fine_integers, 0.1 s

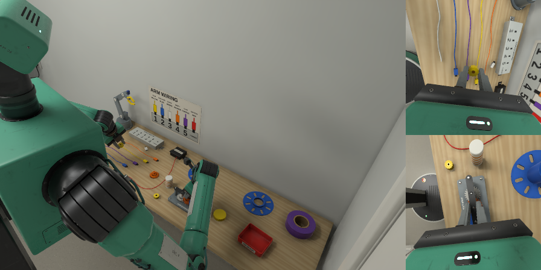R 521 -45 65, -5 41 -91, 99 13 0, 15. L 478 400 109, 38 14 -92, 93 -1 38, 25. Base. Camera -59 -610 970, 61 53 -59, 68 -73 5
52114,-4492,6484,-18418,-21062,-3944,1454,47836,39978,10913,20380,20834,5535,2467,0,0,0

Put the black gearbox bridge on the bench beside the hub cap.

52052,-4564,6899,-18420,-21062,-3943,629,47832,39975,10919,20380,20834,5538,1218,-8,3,1
